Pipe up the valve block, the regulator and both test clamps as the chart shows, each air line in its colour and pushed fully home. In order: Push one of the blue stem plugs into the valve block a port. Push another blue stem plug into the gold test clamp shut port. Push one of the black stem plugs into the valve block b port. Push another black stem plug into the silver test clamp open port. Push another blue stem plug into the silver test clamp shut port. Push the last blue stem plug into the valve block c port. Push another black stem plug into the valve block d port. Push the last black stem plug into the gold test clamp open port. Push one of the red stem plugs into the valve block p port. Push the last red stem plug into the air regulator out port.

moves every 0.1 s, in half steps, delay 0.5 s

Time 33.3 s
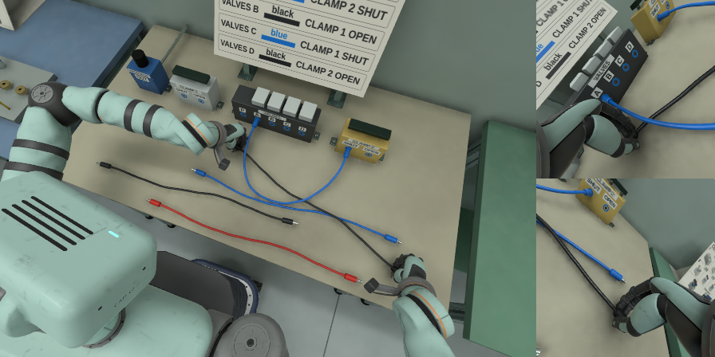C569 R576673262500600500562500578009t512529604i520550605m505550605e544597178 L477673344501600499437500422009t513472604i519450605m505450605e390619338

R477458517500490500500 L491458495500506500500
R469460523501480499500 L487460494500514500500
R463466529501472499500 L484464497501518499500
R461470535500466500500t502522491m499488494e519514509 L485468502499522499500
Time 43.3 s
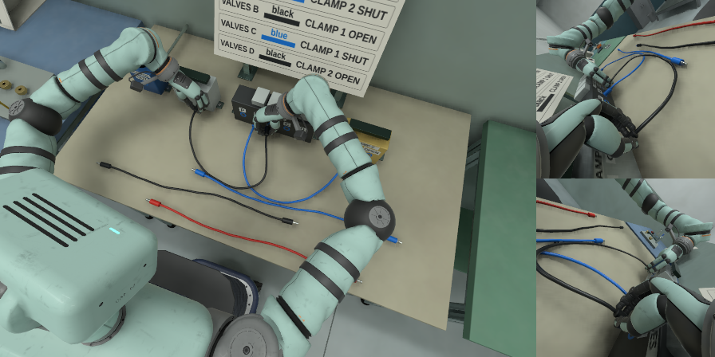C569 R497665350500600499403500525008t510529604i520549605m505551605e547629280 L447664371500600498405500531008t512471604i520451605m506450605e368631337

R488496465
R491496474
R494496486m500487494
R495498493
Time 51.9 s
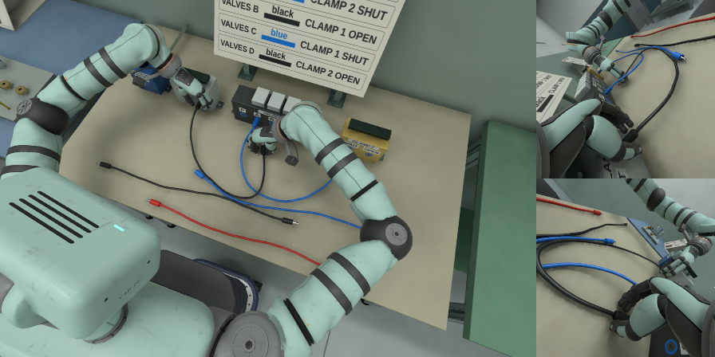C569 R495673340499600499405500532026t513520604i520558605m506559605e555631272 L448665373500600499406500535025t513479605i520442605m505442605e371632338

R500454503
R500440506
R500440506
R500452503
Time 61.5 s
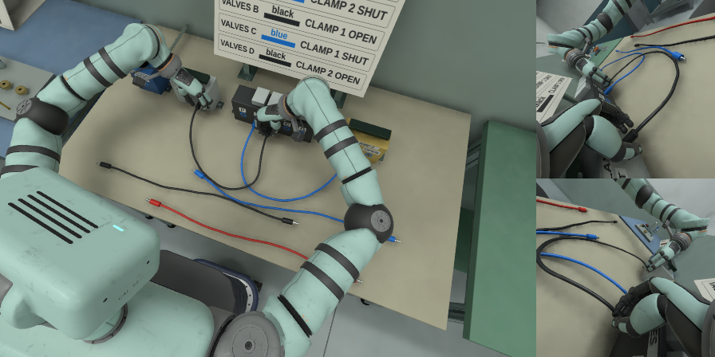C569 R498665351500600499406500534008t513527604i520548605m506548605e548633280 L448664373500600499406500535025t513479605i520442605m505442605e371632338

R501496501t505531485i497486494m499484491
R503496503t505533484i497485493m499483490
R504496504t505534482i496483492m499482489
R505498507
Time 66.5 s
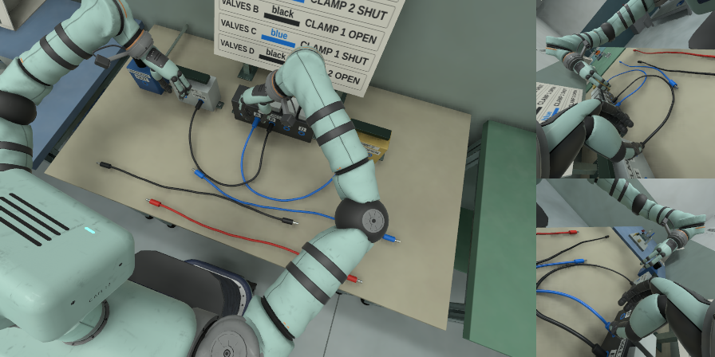C569 R491643348500600500406500533025t513520604i520558605m505558605e540621279 L440643368499600499406500535025t513479605i520442605m505442605e361619336

hold
R500496494500506500500 L498496496500494500500
R502496491500514500500 L500496494500488500500
R511498488500522500500 L501498490500484500500
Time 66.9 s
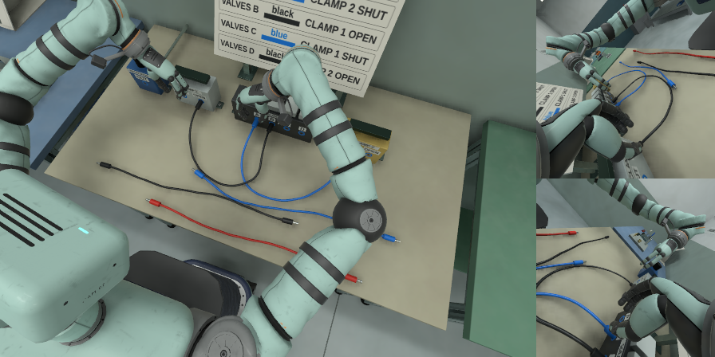C569 R490643348500600500406500533025t513520604i520558605m505558605e540621279 L439643368500600499406500535025t513479605i520442605m505442605e361619336

R520498480500528500500 L502498486500480500500
R532498470500532500500 L505498480500476500500
R546500461500534500500 L506500473500472500500
R558498450500536500500 L508500467501472499500
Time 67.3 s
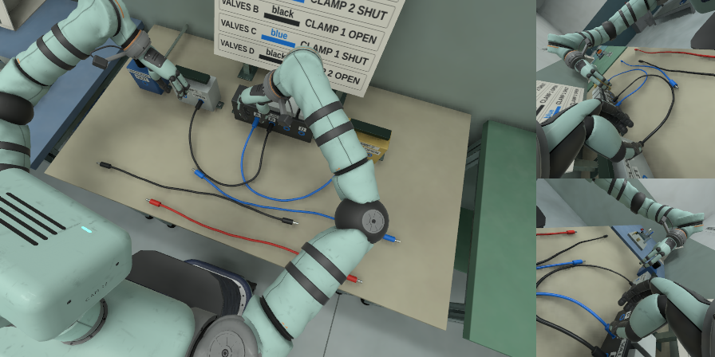C569 R491643347500600500408500540025t513520604i520558605m505558605e541621277 L439643367500600499404500529025t513479605i520442605m505442605e360619336

R566498441500536500500 L511500464501474499500
R573500437500534500500 L512502460500474500500
R576502434499532501500 L512502457499474499500
R577502435499530501500 L512502457499476499500
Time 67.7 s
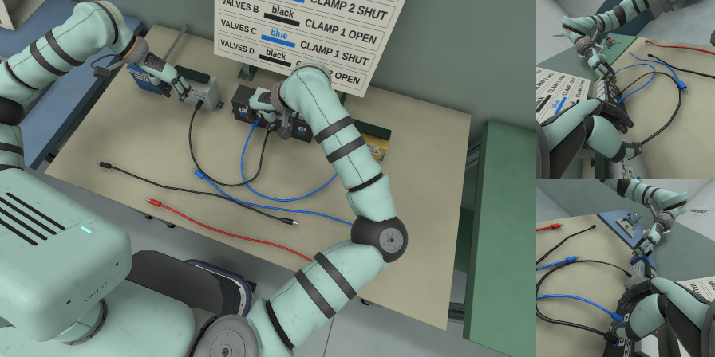C569 R498643342500600500420500559025t513520604i520558605m505558605e550619267 L439643364500600499401500512025t513479605i520442605m505442605e355618334

R579504436499528499500 L510504458500478500500
R577506438499528499500 L510504458500478500500
R576506439497528500500 L512504457500478500500
R577506438497528500500 L510506458500478500500
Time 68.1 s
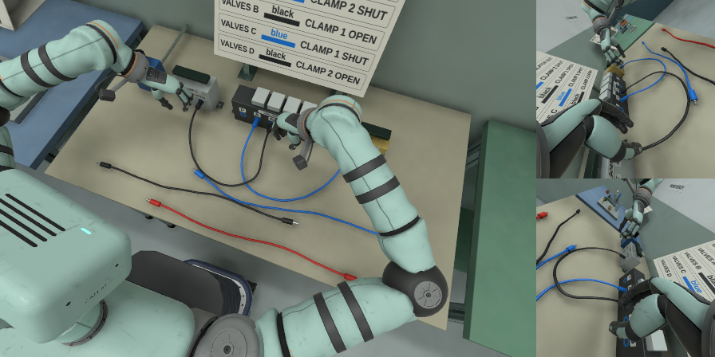C569 R513644328500600501438499579025t513520604i520558605m505558605e559617246 L442644355501600499400500492025t513479605i520442605m505442605e351616332

R577508438500528500500 L509506460500478500500
R576508436500530500500 L509506460500478500500
R576508436499530499500 L509508460499478499500
R576508439499530499500 L509510460499476499500
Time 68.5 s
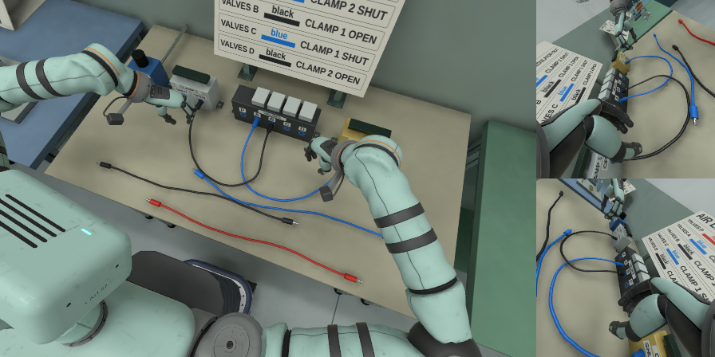C569 R531646315500600500458500591025t513520604i520558605m505558605e561612224 L445646346500600500403500474025t513479605i520442605m505442605e350612331

R575510441499532499500e475482450 L509510460499476501500
R572510441499534499500 L509510460500474500500
R569510441499534499500 L511512461500472500500
R560512449499534499500 L507512466500474500500
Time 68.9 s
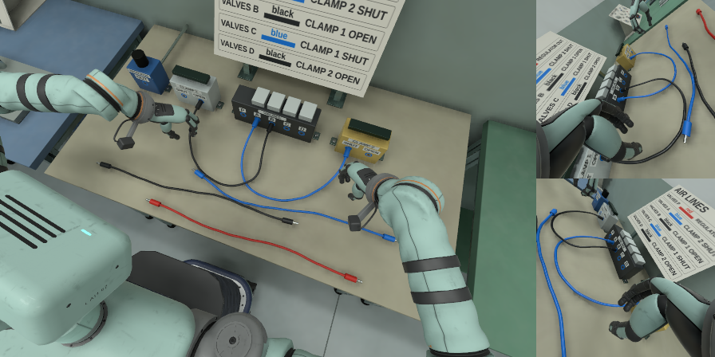C569 R551649299500600500482500598025t513520604i520558605m505558605e555605205 L448649336501600499410501456025t513479605i520442605m505442605e352609331

R549512458499534499500 L504512471500474500500
R532512470501532499500 L503512479500476500500
R520510480501526499500 L501510487500480500500
R511506488499518499500 L500508492500486500500
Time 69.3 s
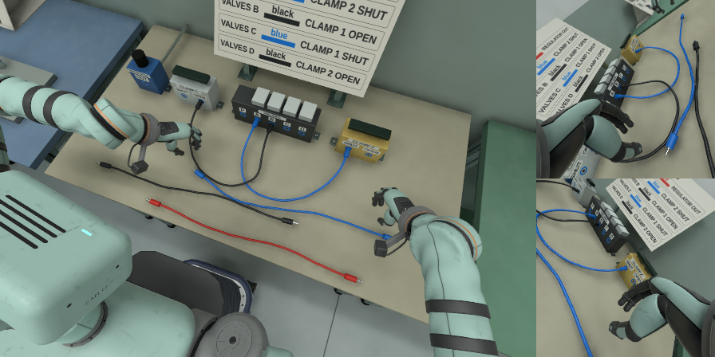C569 R566651288500600500505500600025t513520604i520558605m505558605e549600194 L450651328501600500420500440025t513479605i520442605m505442605e359605332

R504504493499512499500 L500506494499492499500
R500502494 L497504497500496500500
R496500496 L497502497
R497500497
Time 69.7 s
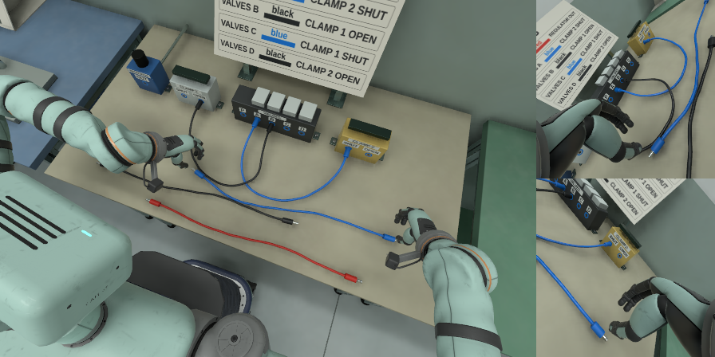C569 R575655281500600500530500595025t513520604i520558605m505558605e545597190 L451655323501600500433500426025t513479605i520442605m505442605e366601332

hold
hold
hold
hold
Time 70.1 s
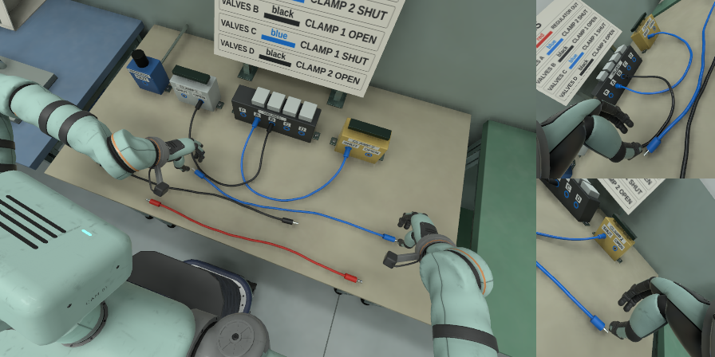C569 R575656280500600500534500594025t513520604i520558605m505558605e544596190 L451656323501600500435500424025t513479605i520442605m505442605e368601332

hold
R496494499 L496498499
L494498500
R496496499
hold
L499496499
R499498499 L499498499
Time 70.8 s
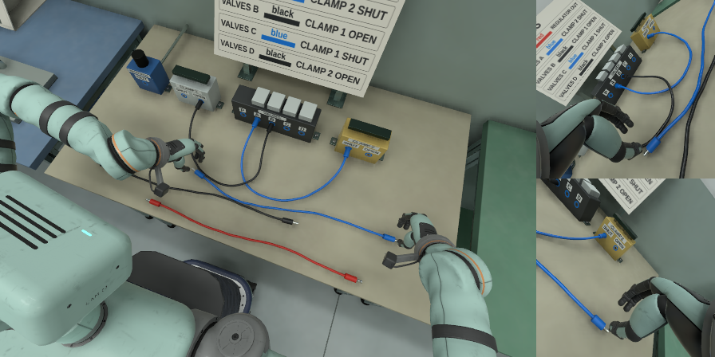C569 R575656280500600500533500594025t513520604i520558605m505558605e544596190 L451656323501600500435500424025t513479605i520442605m505442605e367601332

R496508499 L498506496500498500500
R494522500500498500500 L500518492499494499500
R493538502500496500500 L502534491499492499500
R494550500500496500500 L501544493500492500500
R496548499 L498544496
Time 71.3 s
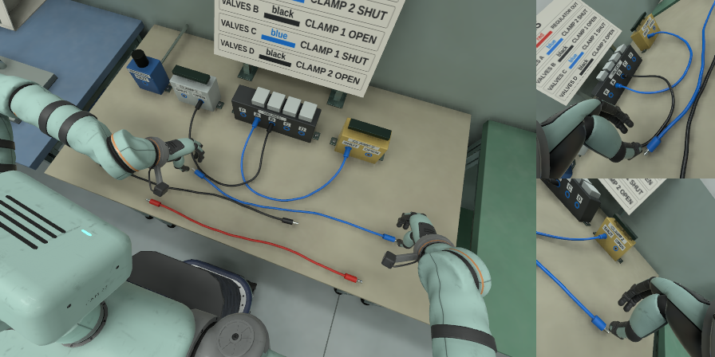C569 R575657280500600500533500594025t513520604i520558605m505558605e544595190 L451656323501600500435500424025t513479605i520442605m505442605e367601332

R496538496 L496538499
R494526497 L496526499
R496514499 L497514497
R497504500 L497506497
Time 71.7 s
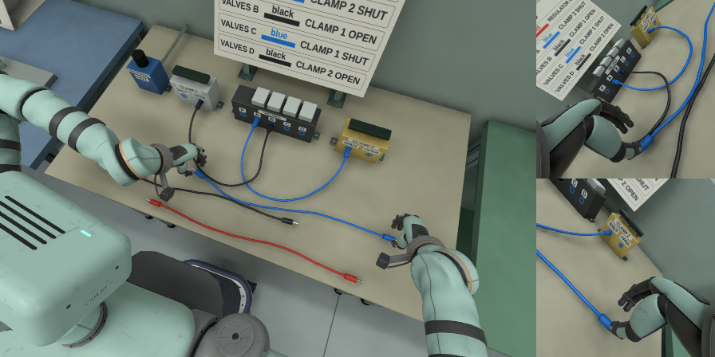C569 R574665281500600499531501595025t513520604i520558605m505558605e546597192 L452664322501600499439500421025t513479605i520442605m505442605e371604334

R499500499
L495498493
L491498489
Rt500504500i500499500m500498500 L489498488
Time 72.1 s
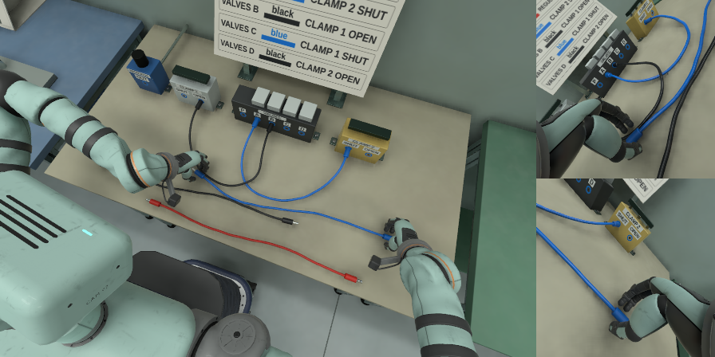C569 R574672281500600499531500595025t513520604i520558605m505558605e548597194 L452671322501600499439500421025t513479605i520442605m505442605e373608335

Rt501509498i499496499m500496499 L491498489
Rt501515497i499493499m500493498 L494502495
Rt501511497m500496498 L497506497
Rt499493502i501503501m500504501 L500504500
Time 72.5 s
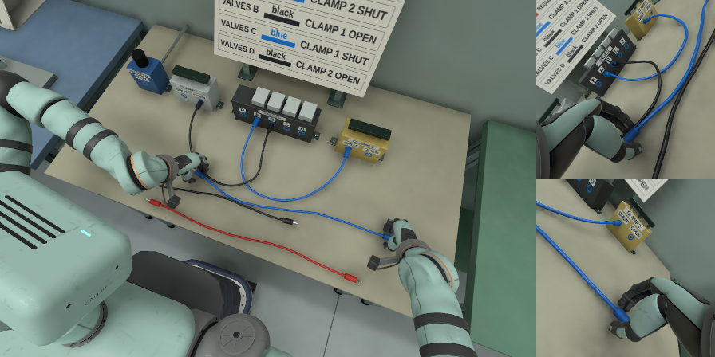C569 R574673281500600500531500595025t513520604i520558605m505558605e548597194 L451671321501600499439500421025t513479605i520442605m505442605e373608335

Rt499489502i501505501 L502504504
Rt499488502i501506501m500505502
Ri501505501m500502501 Li500497500m501498501
hold
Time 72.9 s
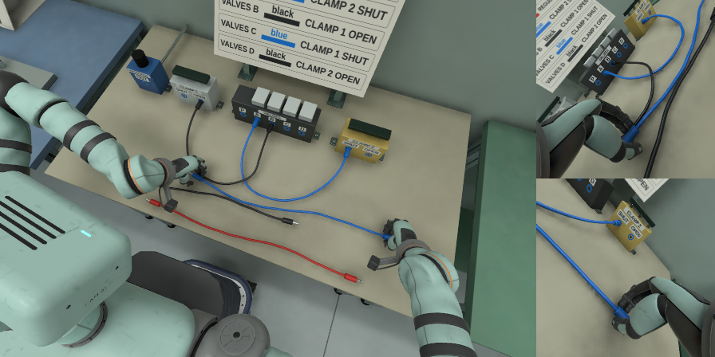C569 R574673281500600500531500595011t514530603i519554604m505554604e548598194 L450672319501600500439500421024t513479605i520443605m505442605e372608335

Li500496501m501497502
hold
Rt500499500i500502500 Li500496501m501496502
Rt500503500i500498500m500497500 L500502500t500496500i500501501m500500502
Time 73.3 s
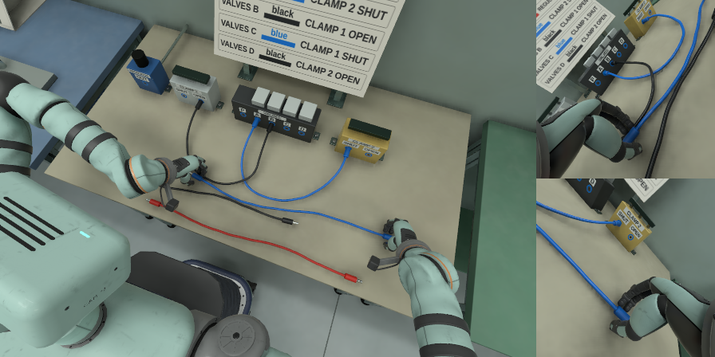C569 R574673281500600500531500595026t513520605i520558605m505558605e548598194 L450672320501600500439501421022t513479605i520444605m505444604e373609335

R499500501t500506500i500495500m500495500 L503502500t500494500i500505500m500503501
R500500503m500495500 L506500500i500507500m500503501
Rt500506500i500494500m500495500 Lt500495500i500507499m500503501
Rt500506500i500494500m500495500 Lt500495500i500507500m500503501
Rt500507500i500494500m500495500 Lt500500499m500503501
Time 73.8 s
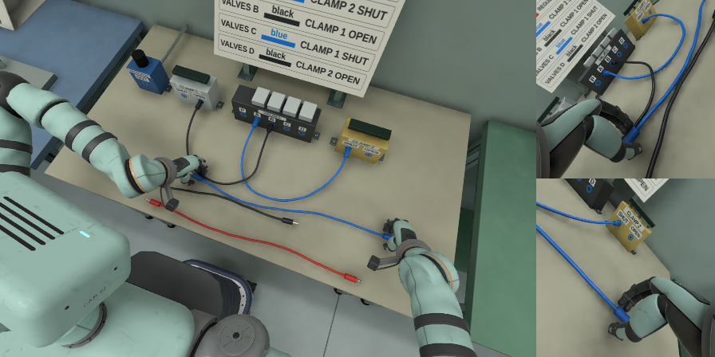C569 R574673281500600500531500595027t512518605i520559605m505558605e548598194 L450672320501600500439501421023t513479605i520441606m506445604e373609335

Rt500508500i499495500 Lt500496499i499504499m500501500
Rt500505498i499498499 Lt501486496i499508497m500505498
Rt501515495i499494497m500494497 Lt502477492i498511495m499509496
Rt502522492i498490496m499491495 Lt503474489i498513494m499511495
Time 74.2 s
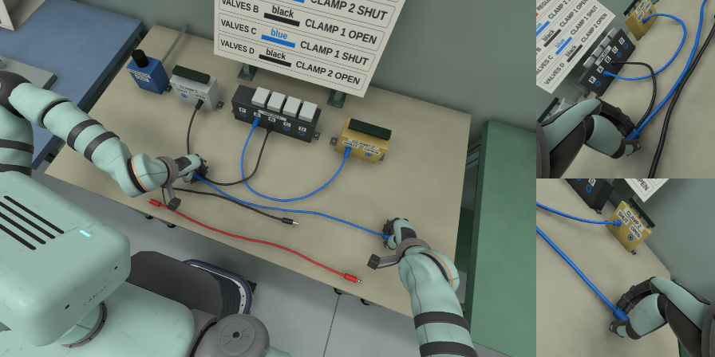C569 R574672281500600499531501595016t512523605i521551606m505551606e548598195 L451672321501600500439501420012t513473605i520448606m505450605e373609335

Rt503525490i498489496m499489494 Li497512495
Rt503525490i498488496m499489494
hold
R499496501 L496498499
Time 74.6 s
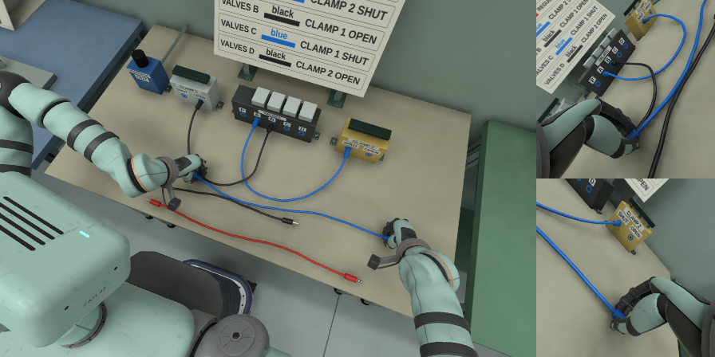C569 R574673281500600499531501595010t512526605i520548605m506548605e548598195 L451672320501600500439500421008t512471604i520450606m505450605e373609335

R495490503 L494492500
R482482505t503524491i497490496 L485488502
R468476509t503522491m499490495 L471488506
R457476512t503521492i497491496e503502500 L459494509
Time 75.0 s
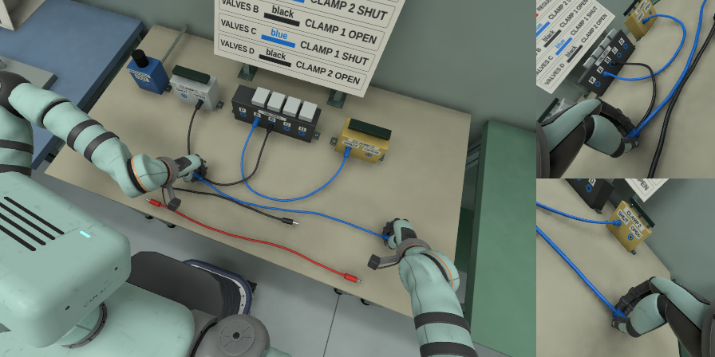C569 R574673281500600499531501595008t512527605i521547605m506548605e548598195 L451672320501600500439500421007t512470604i519450605m505450605e373609335

R450482517m499491495 L455500511
R456490517t503520493m499491496 L462504512
R468496512 L472506507
R479496505t503521492 L485504502
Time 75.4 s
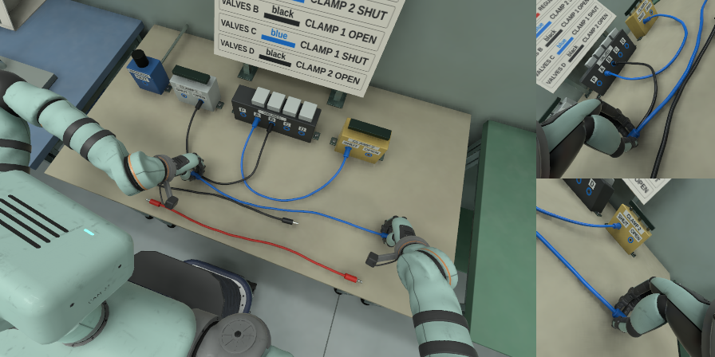C569 R571670283500600499531501595008t512527605i521547605m506548605e547597194 L448670321501600500439500421007t512470604i519450605m505451605e369608335

L492502500
R496498499
Ri498490496m499490495
hold
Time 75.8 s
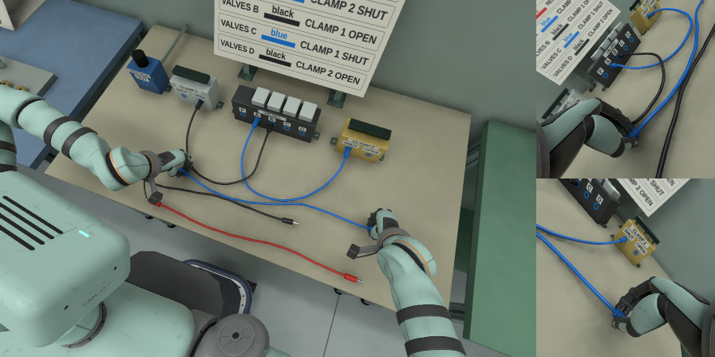C569 R561668286500600499531500595008t512527605i520548605m506548605e548597195 L440671324501600499439500421007t512470604i519450605m505451605e359609333

R499496499
Lt503479492i499511496m500509496
Lt501490497i500505498m500504498
Lt500501500i500499500m499500500
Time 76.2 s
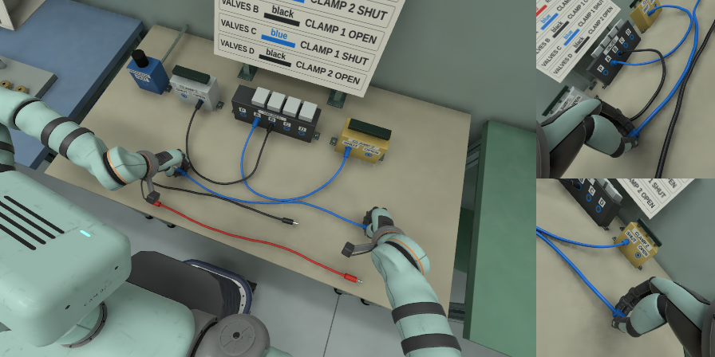C569 R561668286500600500531500595008t512527604i520548605m506548605e548597195 L439672324501600500439500421007t512470604i519450605m505450605e358610333

Lm500499500
Lt500501500i499498500m500498500
Lt500501500i499498500m500498500
Lt500502500i500498500m500498500
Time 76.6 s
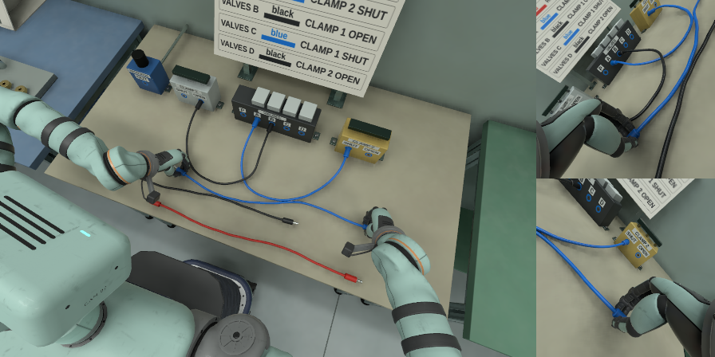C569 R561668286500600500531500595008t512527604i520548605m506548605e548597195 L439672324501600500439500421008t512471604i519450605m505450605e358610333

Lt500502499m500498500
Lm500499500
L497500497t501502500
L498502496i501500500m501500500
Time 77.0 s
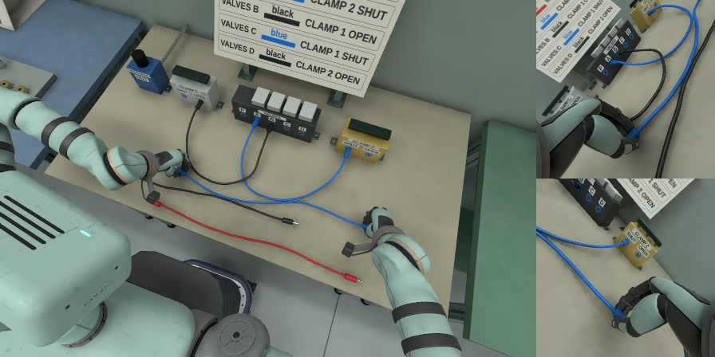C569 R561668286500600499531500595008t512527604i520548605m506548605e548597195 L439672324501600499439500421012t512472604i519447605m505448605e358610333

L498502496
hold
hold
hold
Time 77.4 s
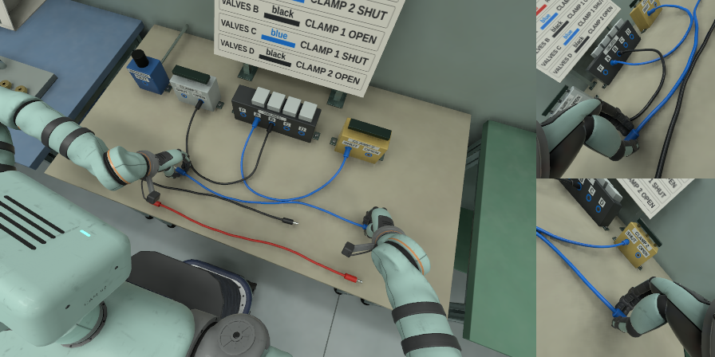C569 R561668286500600499531500595008t512527604i520548605m506548605e548597195 L439672324501600499439500421016t512475604i519446605m505446605e358610333

L496498499t500497500i500504500m500503500
L494498497t500496500i500505500m500504500
Li500506499m500504500
Lt500500501i500501499m500502500
